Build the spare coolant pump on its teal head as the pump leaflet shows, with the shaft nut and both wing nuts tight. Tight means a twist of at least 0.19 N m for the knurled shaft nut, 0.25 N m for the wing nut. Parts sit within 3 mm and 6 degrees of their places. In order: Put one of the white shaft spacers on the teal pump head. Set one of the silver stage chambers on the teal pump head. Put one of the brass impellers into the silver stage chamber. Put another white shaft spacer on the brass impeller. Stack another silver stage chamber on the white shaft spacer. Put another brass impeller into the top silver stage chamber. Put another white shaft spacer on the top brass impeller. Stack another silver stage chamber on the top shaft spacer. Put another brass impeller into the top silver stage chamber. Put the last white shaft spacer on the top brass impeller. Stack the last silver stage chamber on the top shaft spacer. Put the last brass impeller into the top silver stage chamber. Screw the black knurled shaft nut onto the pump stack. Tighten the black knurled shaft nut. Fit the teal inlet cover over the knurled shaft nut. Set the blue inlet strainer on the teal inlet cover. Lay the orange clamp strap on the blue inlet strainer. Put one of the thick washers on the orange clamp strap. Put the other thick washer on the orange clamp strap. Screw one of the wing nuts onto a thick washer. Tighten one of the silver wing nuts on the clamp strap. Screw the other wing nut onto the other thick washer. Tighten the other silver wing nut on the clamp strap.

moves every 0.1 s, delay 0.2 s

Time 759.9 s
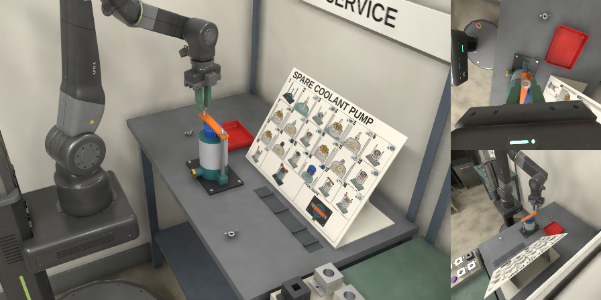C533 R488662562500600500569500573021e423553519

R500504499
R500508499
R499510499
R499510500
R499508500
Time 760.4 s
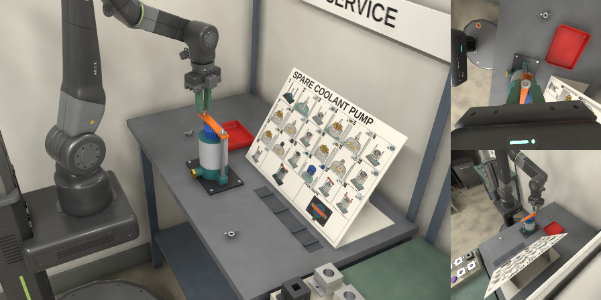C533 R488665562500600500569500573021e425553520

R500506499
hold
hold
hold
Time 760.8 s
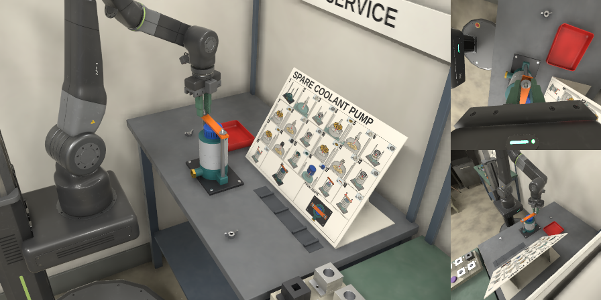C533 R488667562500600500569500573021e426554521

R499500499500500500515
R499500499500500500513
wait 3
R500500500
R500496500
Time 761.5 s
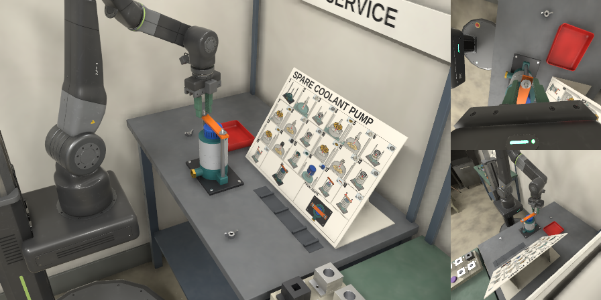C533 R488667562500600500569500573034e426554521

R499490500
R497484505500497500500
R494481516500493500500
R490490527500484500500
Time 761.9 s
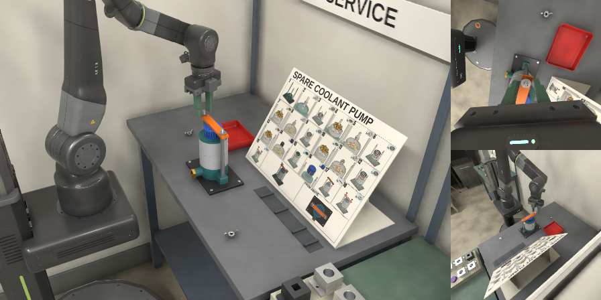C533 R488665562500600500568500573034e424553520

R487510535500473500500
R486525539500465500500
R487531539500463500500
R487533536501462500500
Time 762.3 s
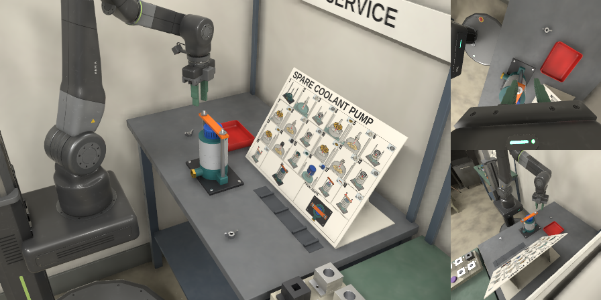C533 R484664575500600500543500590034e425555527

R487535534501462500500
R487537533501462500500
R487539532500462500500
R488539530500464500500
